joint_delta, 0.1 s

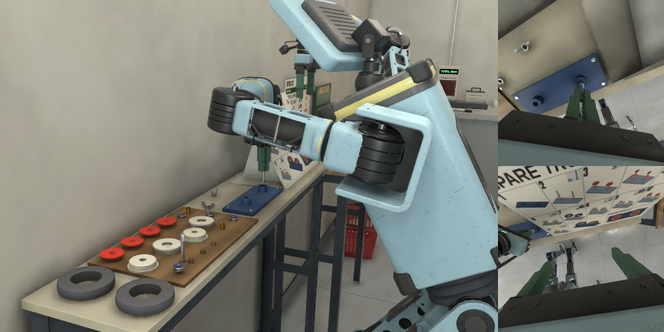R joints 17 128 44 113 -44 96 -135, 365 -301 285, 0 0 -100, 0 -100 0, 110. L joints 129 -2 -90 88 -80 90 -129, 423 -96 79, -1 0 -100, -63 -77 1, 7. Torso joints 381. Base. Camera -41 1190 421, 36 -90 -24, -93 -38 2

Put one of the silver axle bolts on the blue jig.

L496501495503496494528493 B500500500
